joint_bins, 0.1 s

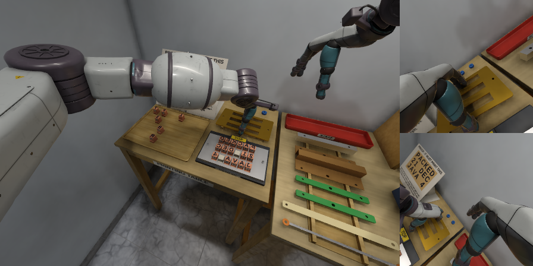R joints 87 64 -28 119 -116 95 -142, 685 -369 254, 0 0 -100, 100 0 0, 119, tips 21 -14 152, 30 130 154, 6 130 154. L joints 123 12 -100 96 55 -61 66, 738 -228 38, 1 0 -100, -87 50 -1, 101, tips 22 3 153, 30 -119 155, 6 -119 155. Torso joints 340. Base. Head -3 46. Camera 243 -4 491, 70 -3 -72, -5 -100 0

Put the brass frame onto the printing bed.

128 128 128 128 128 128 128 255 128 128 128 128 128 128 128 128 128 127 127 128 127 128 128 127 216 128 128 128 128 128 128 128 128 128 128 128 128 128 128 128
